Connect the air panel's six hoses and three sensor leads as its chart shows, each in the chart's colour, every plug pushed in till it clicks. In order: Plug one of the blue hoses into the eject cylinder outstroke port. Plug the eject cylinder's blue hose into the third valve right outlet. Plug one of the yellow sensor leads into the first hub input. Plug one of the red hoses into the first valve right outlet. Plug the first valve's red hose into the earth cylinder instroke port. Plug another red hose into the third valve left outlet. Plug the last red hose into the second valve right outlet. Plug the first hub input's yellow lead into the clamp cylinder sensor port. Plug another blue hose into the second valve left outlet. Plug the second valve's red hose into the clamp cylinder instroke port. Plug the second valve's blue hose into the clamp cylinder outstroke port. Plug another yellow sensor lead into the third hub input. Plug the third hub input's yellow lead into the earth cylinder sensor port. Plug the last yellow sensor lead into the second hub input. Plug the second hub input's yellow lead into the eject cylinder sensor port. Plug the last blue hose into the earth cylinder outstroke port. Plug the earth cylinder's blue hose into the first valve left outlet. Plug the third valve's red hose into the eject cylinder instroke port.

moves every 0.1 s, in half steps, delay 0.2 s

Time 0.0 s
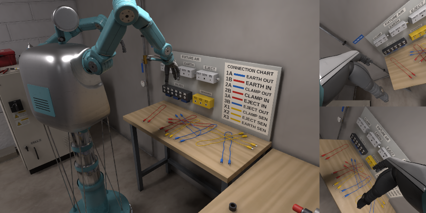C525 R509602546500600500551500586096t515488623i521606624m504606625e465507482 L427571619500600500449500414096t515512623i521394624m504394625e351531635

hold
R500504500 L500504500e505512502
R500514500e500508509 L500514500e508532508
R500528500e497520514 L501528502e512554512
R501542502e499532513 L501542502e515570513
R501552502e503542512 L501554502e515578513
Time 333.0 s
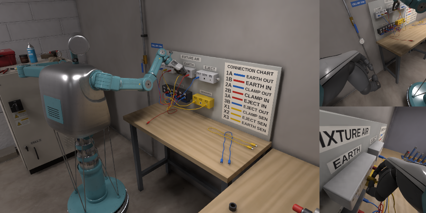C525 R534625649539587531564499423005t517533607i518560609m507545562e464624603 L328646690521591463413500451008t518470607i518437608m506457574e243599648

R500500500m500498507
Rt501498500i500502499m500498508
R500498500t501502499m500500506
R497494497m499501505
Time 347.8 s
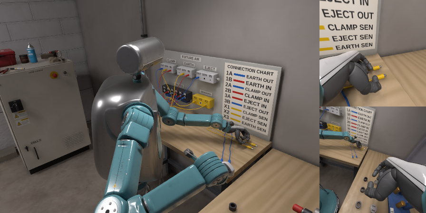C525 R537646396480591537588500548009t518530606i518565608m506543574e462631352 L614696524544574449424500435012t518472607i517434608m506457574e505662556

hold
L501508497505500502500
L501518497510500507500
L499528498510500507500
L500532500507500506500
L503530497
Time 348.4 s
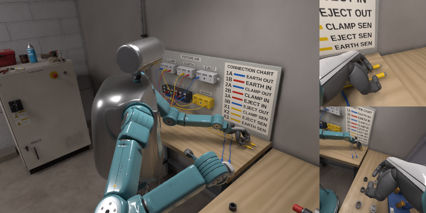C525 R537646396480591537588500548009t518530606i518565608m506543574e462631352 L614699523542578453424500435012t518472607i517434608m506457574e506662554

L508522492
L511512486
L514506483
L514504483
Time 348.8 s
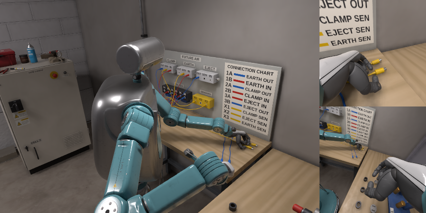C525 R537646396480591537588500548009t518530606i518565608m506543574e462631352 L616704522541579454424500435012t518472607i517434608m506457574e508661551

L511504486
hold
hold
hold
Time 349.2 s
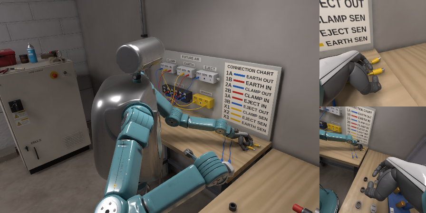C525 R537646396480591537588500548009t518530606i518565608m506543574e462631352 L618704519541579454424501435012t518472606i517434608m506457574e510660548

L503504497t499501500
L505504491
L509504490
L509504490
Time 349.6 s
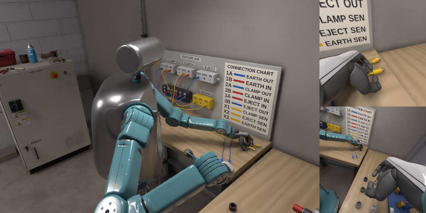C525 R537646396480591537588500548009t518530606i518565608m506543574e462631352 L619704519541579454424501435013t517473606i517434608m506457574e511659547

hold
hold
L499504498
hold
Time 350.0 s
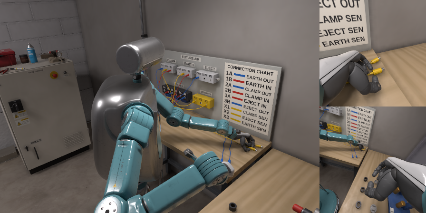C525 R537646396480591537588500548009t518530606i518565608m506543574e462631352 L620704517541579454424501435013t517473606i517434608m506457574e512659546

hold
L503504497
L506504493t500500501
L509504490
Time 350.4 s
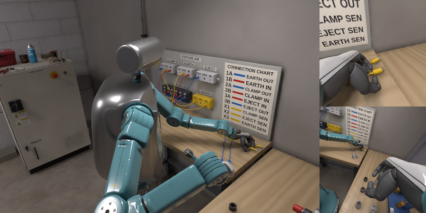C525 R537646396480591537588500548009t518530606i518565608m506543574e462631352 L620704517541579454424501435013t517473606i517433608m506457574e512658546

L509504490
hold
L501504497
hold
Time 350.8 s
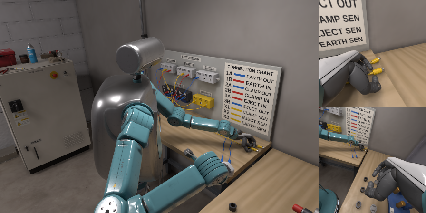C525 R537646396480591537588500548009t518530606i518565608m506543574e462631352 L621704515541579454424501435012t517472607i517433608m506457574e514657544

hold
L502504495t500501500
L506504493
L509504490
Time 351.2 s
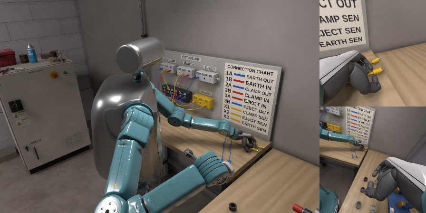C525 R537646396480591537588500548009t518530606i518565608m506543574e462631352 L621704515541579454424501435012t517472606i517433608m506457574e514657543

L509504492i500500501
L506504493
hold
hold
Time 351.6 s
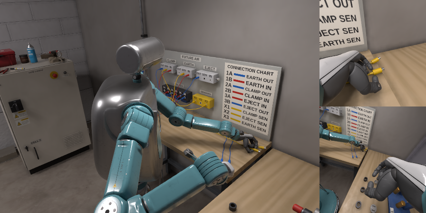C525 R537646396480591537588500548009t518530606i518565608m506543574e462631352 L623704513541579454424501435013t517473606i517433608m506457574e516656542

hold
Lt500495500i501506500
hold
hold
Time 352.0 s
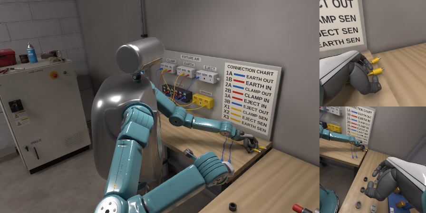C525 R537646396480591537588500548009t518530606i518565608m506543574e462631352 L623704513541579454424501435012t518472606i518434608m506457574e516656541

Li500506500
Li500505500
Lt500498500i501505500
Lt500499499i501503498
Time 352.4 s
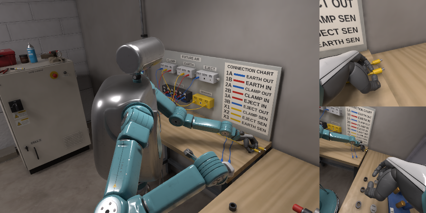C525 R537646396480591537588500548009t518530606i518565608m506543574e462631352 L623704513541579454424501435004t518468606i518441608m506457574e516656541

Lt500495498i501506497m500500498
Lt500491496i501509495m500500497
Lt500491496m500500497
Li502509495m500500497
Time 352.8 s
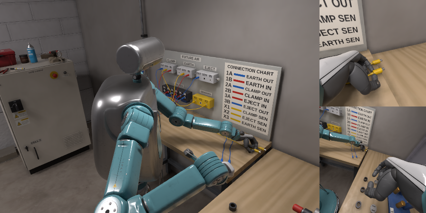C525 R537646396480591537588500548009t518530606i518565608m506543574e462631352 L623704513541579454424501435002t518467606i518443608m506457573e516656541

Lm500500497
Lm500500497
Lm500500497
hold
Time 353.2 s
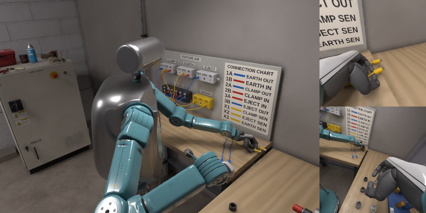C525 R537646396480591537588500548009t518530606i518565608m506543574e462631352 L623704513541579454424501435002t518467606i519443608m507456569e516656541

Lt500493497i501508496m500500498
Lt500497499i500503499m500500501
Lt500501500i500499500
hold
Lt500503500i500498500
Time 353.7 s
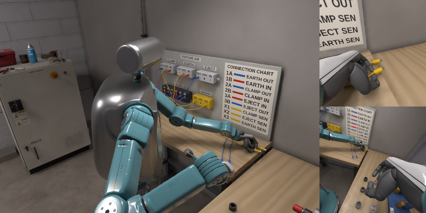C525 R537646396480591537588500548009t518530606i518565608m506543574e462631352 L623704513541579454424501435002t518467607i519443608m507456567e516656541

Lt500503501i500497500
Lt499506501i499493500m500500501
Lt499508500i499490500m500500503
Lt498508500i498490500m500500504
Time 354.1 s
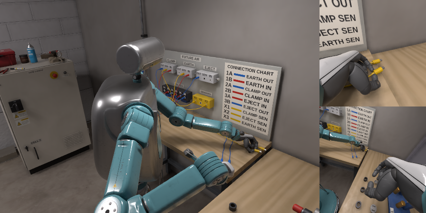C525 R537646396480591537588500548009t518530606i518565608m506543574e462631352 L623704513541579454424501435005t518469606i519441608m507456568e516656541

Lt498506500i498493500m500500504
Lt499502501i499497500m500500504
Lt499499500i500502500m500500502
Lt500494499i501507498m500500498
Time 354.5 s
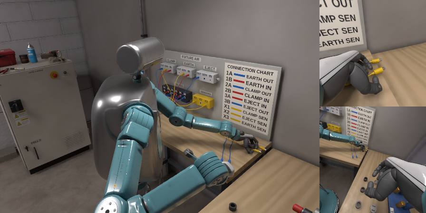C525 R537646396480591537588500548009t518530606i518565608m506543574e462631352 L623704513541579454424501435018t517476606i517431607m507457573e516656541

L499500503t500491498i501509497
L501496502i501508497m500500497
L504492498t500494499i501505499m500500497
L507490490t500504502i499495503m500500502
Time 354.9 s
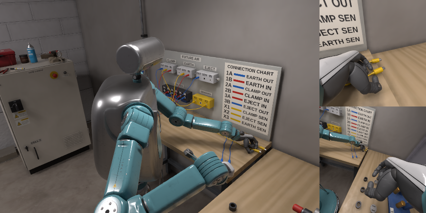C525 R537646396480591537588500548009t518530606i518565608m506543574e462631352 L623704513540579454424500435008t518470605i518438605m507457571e516656542

L510496487i499493503
L511502486m500501503
L509506490m500500502
L505510496
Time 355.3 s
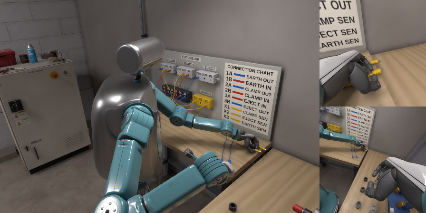C525 R537646396480591537588500548009t518530606i518565608m506543574e462631352 L624703511540579454424500435011t518472606i518435607m507457573e518654539

hold
hold
Lt500498500i500501500
Lt499495500i500505500
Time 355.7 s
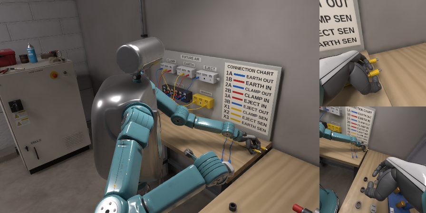C525 R537646396480591537588500548009t518530606i518565608m506543574e462631352 L625704511541579454424500435013t518473606i518434607m507457574e519653538

hold
Li500505500
Lt500498500i501505500
Lt500498500i501505500
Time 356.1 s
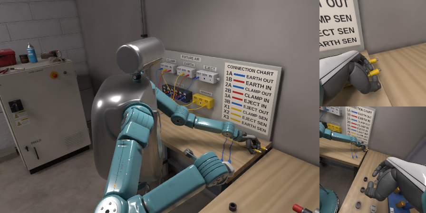C525 R537646396480591537588500548009t518530606i518565608m506543574e462631352 L625704510541579454424500435007t518469606i518438608m507457574e519653538

Lt499503500i500502500
Lt499499499i500501499
Lt500495497i501504497m500500497
Lt500492496i501506496
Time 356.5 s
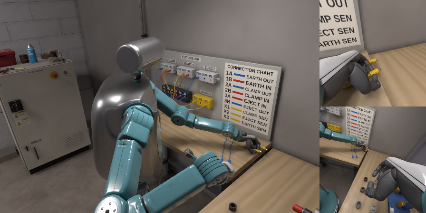C525 R537646396480591537588500548009t518530606i518565608m506543574e462631352 L625704511541579454424500435006t518469606i518441608m507457574e519653538

Lt500494497i501505497m500500497
Lt500495499i501506498m500500497
Lt500495499i501507498m500500497
Lt500494498i501508497m500500497
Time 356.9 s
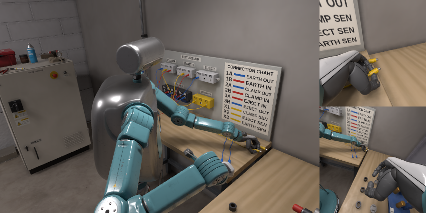C525 R537646396480591537588500548009t518530606i518565608m506543574e462631352 L625704511541579454424500435003t518467605i518441607m507456571e519653538

Lm500500497
Lt501493497m500500497
Lm500500497
Li502508496m500500497
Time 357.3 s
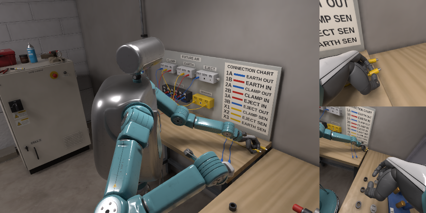C525 R537646396480591537588500548009t518530606i518565608m506543574e462631352 L625704511541579454424501435002t518466606i518442608m507456567e519653538

L500500500t501493496i502509495m500499498
L500496500m500499498
L497488503497500499500t501494497i501508495
L494480507494498496500t500498499i500505497m500499499
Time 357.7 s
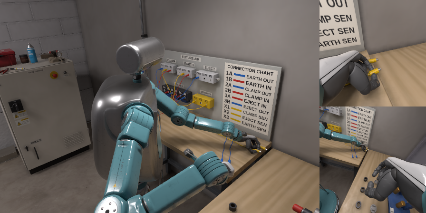C525 R537646396480591537588500548009t518530606i518565608m506543574e462631352 L625704511541579454424500435002t518466605i519442608m507456564e519653538

L490470511490498491500t500499500i500504498e477520532
L482462514486498489500
L468460516485494487500i501505497
L454460520485488487500t500497499i501506497e441540535
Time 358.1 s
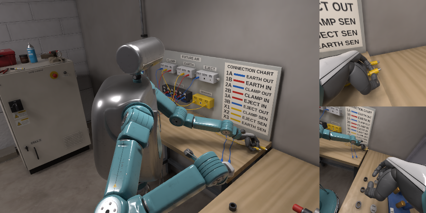C525 R537646396480591537588500548009t518530606i518565608m506543574e462631352 L624699512544575450425500434003t518466606i518441608m507455562e514657544

L440464522488482488500t501496498i502507496e437536541
L430468524489476490500t501494497i502508496e436532543
L422474532492470492500t501493497i502509495e435528535
L420476542494466496500t501492497i501510495e432528519
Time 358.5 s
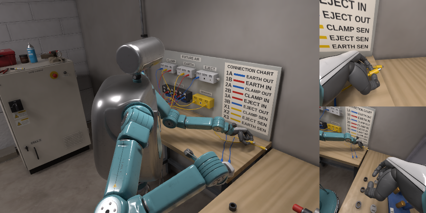C525 R537646396480591537588500548009t518530606i518565608m506543574e462631352 L614691516556565449432500426003t518466606i519441608m507455562e501665552

L422474552497462497500e434526505
L429474562497460497500t501491496i501510494
L435474572498460496500
L438474577498462496500
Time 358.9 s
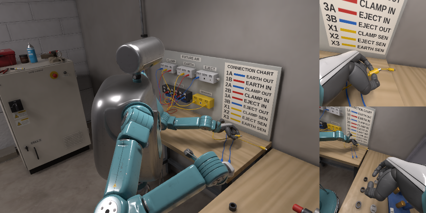C525 R537646396480590538588500548009t518530606i518565608m506543574e462631352 L598685526569561462453499412003t518466606i518442608m507455562e487671555

L439474579499460498500e457510501
L440474578499460498500e461508502
L440474578498460496500e465506500
L440474578498460496500e467504499
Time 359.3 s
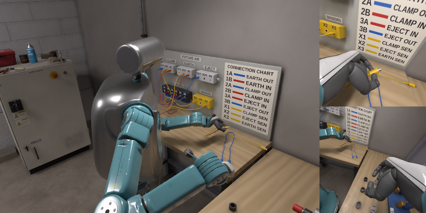C525 R537646396480590537588500548009t518530606i518565608m506543574e462631352 L585679543578559482479498402003t518466606i518442608m507455562e477673555

L440472578499460498500e472504497
L440472578501460497500e477502497
L440474578501460497500e480502498
L440474578500460496500e484502498
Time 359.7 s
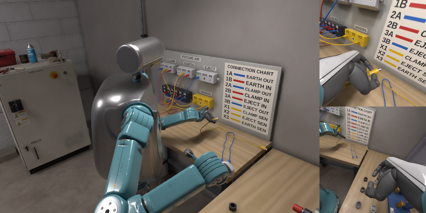C525 R537646396480591537588500548009t518530606i518565608m506543574e462631352 L572673560582557503506497400003t518466606i518442608m507455562e471674556

L441474580500458496500e489502500
L443474579501458497500e494500501
L445474579501460497500e499498503
L448474580501460497500e504498505
